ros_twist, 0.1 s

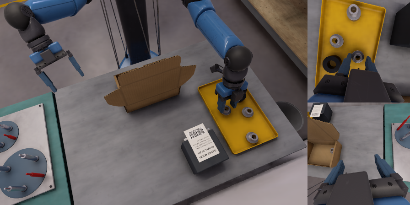R 436 -276 171, 58 27 -76, 42 -91 0, 94. L 597 283 44, 30 5 -95, 17 -98 0, 44. Base. Camera 829 -23 724, -41 4 -91, 19 98 -4

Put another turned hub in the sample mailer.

right_twist: {linear: {x: 0.000, y: 0.000, z: 0.000}, angular: {x: 0.00, y: 0.00, z: 0.00}}
right_gripper: {position: 0.094}
left_twist: {linear: {x: 0.001, y: 0.001, z: -0.041}, angular: {x: 0.00, y: 0.00, z: 0.00}}
left_gripper: {position: 0.044}
cmd_vel: {linear: {x: 0.000, y: 0.000}, angular: {z: 0.00}}
